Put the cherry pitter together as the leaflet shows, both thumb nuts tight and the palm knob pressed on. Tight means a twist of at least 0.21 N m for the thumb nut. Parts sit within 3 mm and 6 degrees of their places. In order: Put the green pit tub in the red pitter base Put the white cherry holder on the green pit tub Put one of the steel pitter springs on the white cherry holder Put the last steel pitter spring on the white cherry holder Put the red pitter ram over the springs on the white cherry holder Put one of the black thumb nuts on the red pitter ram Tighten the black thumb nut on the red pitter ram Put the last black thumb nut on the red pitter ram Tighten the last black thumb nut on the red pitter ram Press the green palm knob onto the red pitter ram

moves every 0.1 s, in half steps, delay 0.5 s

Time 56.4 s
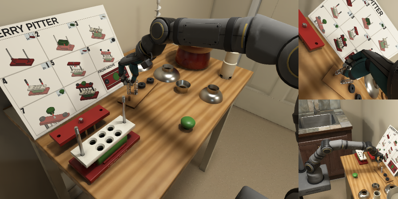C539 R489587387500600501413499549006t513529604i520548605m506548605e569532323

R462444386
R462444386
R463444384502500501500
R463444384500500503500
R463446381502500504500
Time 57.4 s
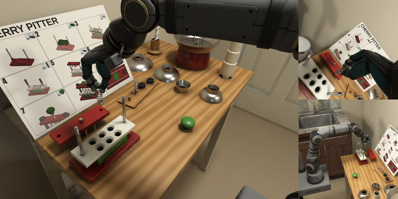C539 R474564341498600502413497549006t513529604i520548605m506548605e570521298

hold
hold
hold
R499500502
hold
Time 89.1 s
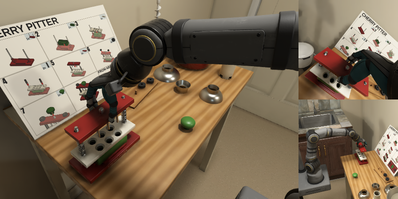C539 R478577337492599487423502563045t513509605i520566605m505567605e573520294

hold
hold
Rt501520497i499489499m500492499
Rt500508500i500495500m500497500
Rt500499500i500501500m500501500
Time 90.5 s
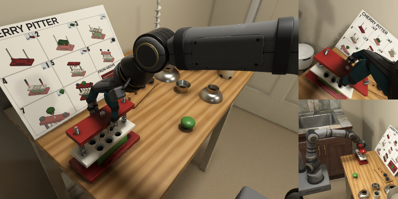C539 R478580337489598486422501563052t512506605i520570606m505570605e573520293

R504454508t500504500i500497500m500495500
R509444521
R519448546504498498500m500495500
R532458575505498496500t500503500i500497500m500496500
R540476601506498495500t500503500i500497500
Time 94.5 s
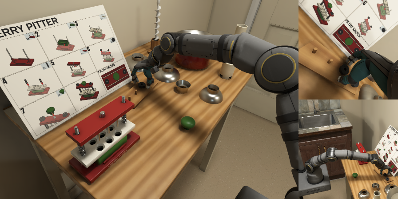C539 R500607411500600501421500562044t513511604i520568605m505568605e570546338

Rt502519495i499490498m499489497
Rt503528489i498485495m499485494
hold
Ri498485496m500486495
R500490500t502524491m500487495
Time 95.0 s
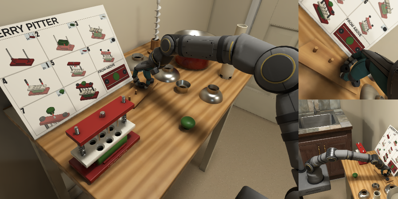C539 R500607411500600501421500562027t513520604i520559605m506559605e570546338

R498474499t502523491
R494458491500494500500t502521493i499487496m500489496
R489448475500484500500t501518494i499490497m500491497
R485444457500472500500t501515495i499491497m500492497e516486492
R479444440500462500500t501513497i499492498m500493498e521484491
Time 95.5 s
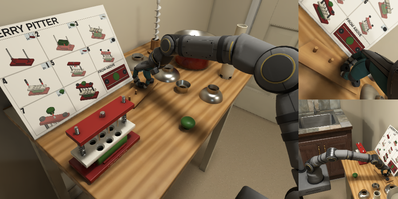C539 R500607411500600501421500562021t513524604i519558605m505556605e570546338

R475444432500456500500t501512497i499493498m500494498
R473444428500454500500
R473446428498454499500
R471446427497454500500
R473448428498452499500t501514496i499493498
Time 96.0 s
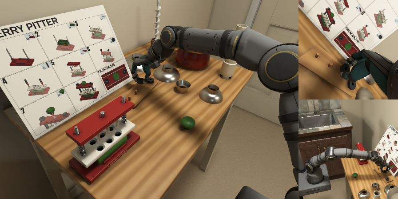C539 R498598407500600501416500554021t513523604i520557605m505556605e572543336

R473450426497452500500t501515496i499492498m500493498
R474452424500452500500t501516495
R474454424499454502500t501517495m500492497
R473456421500454500500
R473458421498454499500t502516495
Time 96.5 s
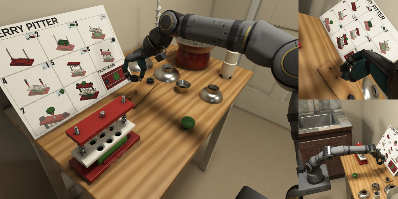C539 R493587392500600501403500523022t513522604i520557605m505556605e573540334

R471460417498452499500
R469466413497452500500
R467472409499452502500
R466478408500454500500
R466480408500454500500
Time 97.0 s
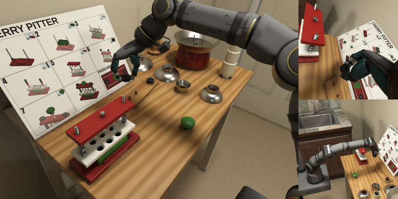C539 R488578378500600501400500493022t512522604i520557605m506556605e572539333

R466482408498454499500
R467482409498454499500
R468482412498452499500
R466482414500452500500
R466486414499454502500
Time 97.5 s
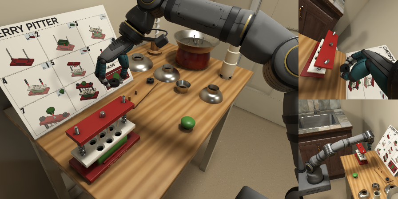C539 R481571358500600501410500456021t513523604i520557605m506556605e566539331

R468490418500456500500
R472492423500458500500
R475498435498466499500
R482502450498474499500
R489504467498484499500
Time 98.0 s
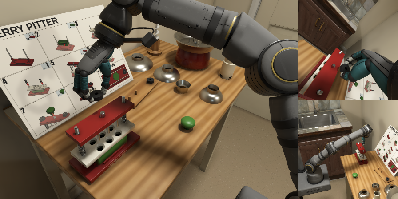C539 R474567339500600500430500429021t513523604i520557605m506556605e556541329

R495502484
R499500494499496502500
R500500500
hold
hold
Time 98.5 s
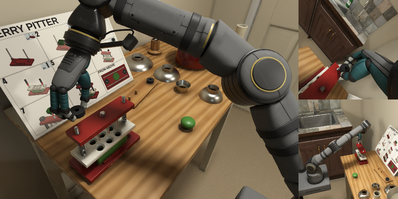C539 R469566326500600500449500414021t513523604i520557605m506556605e548544326

hold
hold
hold
hold
R502502501t503516496
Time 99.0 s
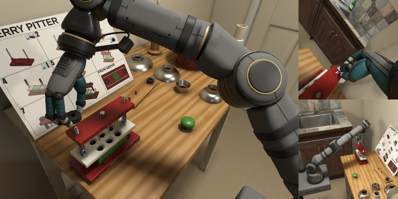C539 R468567324500600499453499412021t513523604i520557605m506556605e547545325

R500506503501500498500
R500510503
R500514503
R500514503t501515496m499494498
R500514503t501514496i499492498e507504510
R499514502502500501500t501513496i499493498e507504510
R500514500e507504508
R500512500e506502505
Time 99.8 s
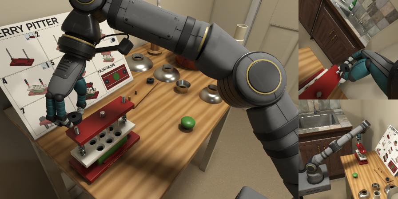C539 R468568324500600500453500412021t514522604i520557605m506556605e547545326

R500512500t501514496i499492498
R500510500t501516495i499491498m500493497
R500512500t501517495
R502510501
R502512501
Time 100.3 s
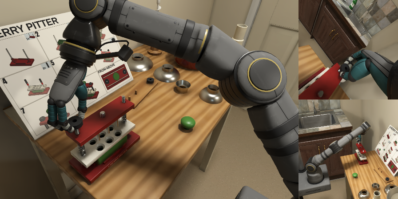C539 R468571324500600501453501412022t514522604i520557605m505556605e549545327

R502510501
R500508500
hold
hold
R502500501500536500500
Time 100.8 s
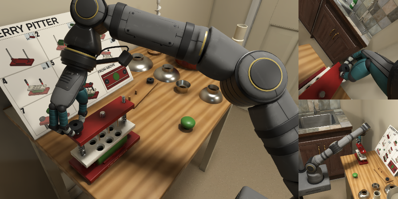C539 R468574324500600501453501412021t513523604i520557605m505555605e550545328

R502500501500572500500
R504498501500602500500t501516495m500494498
R504498501499612502500
R503500500499612502500t502515496
R502500501499606502500
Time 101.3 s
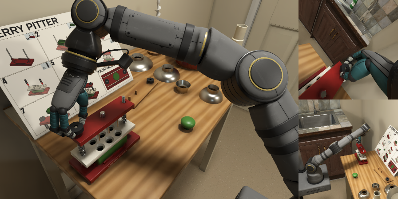C539 R468575324500600501453500412021t513523604i520557605m505555605e550546328

R502498501500598500500i498492498
R502498501500590500500t504514496
R502498501500584500500m500494498
R502498501502580501500t504513496i499493498
R502498501502576501500
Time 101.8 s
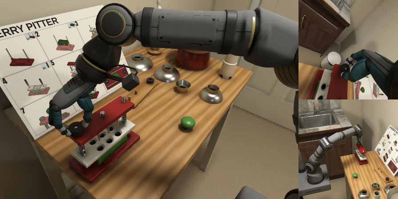C539 R468575324500600500404500471021t511523604i520557605m505556605e567528316

R501498498502576501500t503514496i499492498
R501498498500578500500t502515496i498491498
R501498498500582500500t502517495m500493498
R501500498500590500500t503517495i498490497
R501500498503598500500t503516495
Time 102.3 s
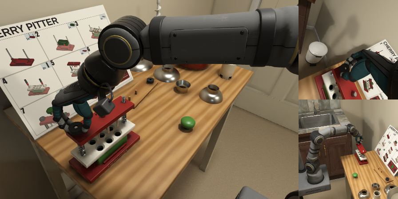C539 R468575323500600500404500526021t513523604i520557605m505556605e569522301

R501500498503606500500t503515495
R500500497503614500500t503515496
R500500497500622500500
R500500497501626498500
R500502497501622498500
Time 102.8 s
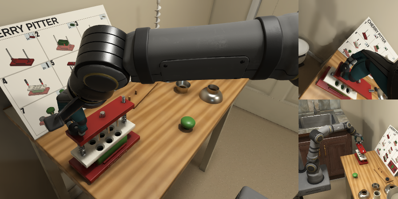C539 R468575323500600499434501575021t513523604i520558605m505556605e566522297

R500502497501610498500t502511497i499493499m500496499
R500502497501578498500t501504499i500498499m500499499
R498502499501538498500t500499500i500501500m500501500
R499500502501478498500i500501500m500501500e516488509
R499498504498426499500t501498500i500502500m500502500
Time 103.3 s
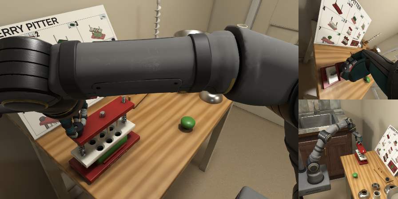C539 R467575323500600499521501598021t513523604i520557605m505555605e544533300

R499498504500388500500t501497500i500502500m500502500
R500498503500370500500t500494500i500505500m500506500
R502498501500366500500t500488500i500510500m500512500
R502496501500368500500t500490500i500507500m500509500
R502496501500376500500t500494500
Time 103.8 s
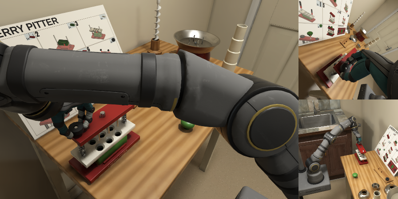C539 R467575323500600500537500593025t513521604i520559605m505558605e538537300

R499496502499382502500i500501500
R498496503499390502500
R496494505499396502500e533494512
R498494503499400502500
R498496503499402502500
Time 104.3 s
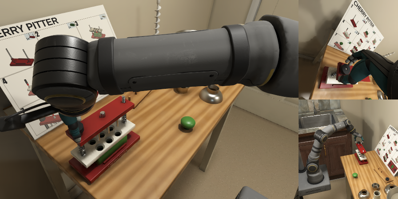C539 R467575322501600500448500585046t513510604i520568605m505568606e561524299

R499498502498400503500e507522582
R499498502498396503500
R500498503496390502500
R502496504497382500500
R502498504497374500500
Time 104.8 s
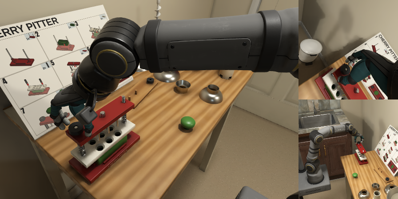C539 R468575323502600501406501533046t513510604i520568605m505568605e568522299

R502500504497370500500
R500502503498372499500
R500504503498382499500t500503500i500497500m500497500
R502506501498418499500t500509500i500492500m500491500
Rt500512500i500488500m500488500
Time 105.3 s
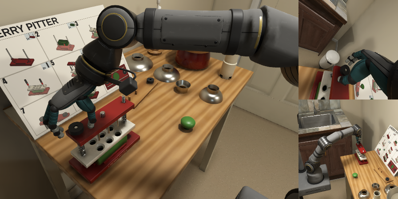C539 R468574323500600501414501449046t513510604i520568605m505568605e564533323

Rt500512500i500489500m500489500
Rt500508499i500496499m500496499
Rt501519494i499491497m500491496
R500500500501502498500t503530487i498485495m499486493
R500498500t504531486i498484495m499484493
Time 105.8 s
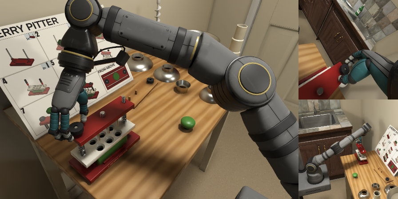C539 R468575324499600500468500405037t513514605i520564606m505564606e546548328

Rt504532486i497483494m499483493
Rt504531487m500484494
Rt503528488i497485495m500486494
Rt502525490i498487496m500488495
Rt502521492i499489497m500491496
Rt501518494i499491498m501492497
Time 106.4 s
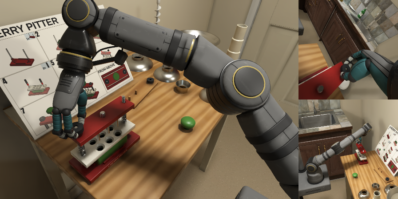C539 R468575324500600500470500405021t513523604i521556605m505556604e544550327

R500498500500506500500t501516495m501493498
R500496500500538500500t501515496i499492498m501494498
R502496501499576502500
R502496501499608502500t501514496i499493498e619420500
R502498501499622502500t501509498i499496499m500497499
R502498501500622500500t501511498i499495499m500496499
R500498500500616500500t502514496i498493498m499494498
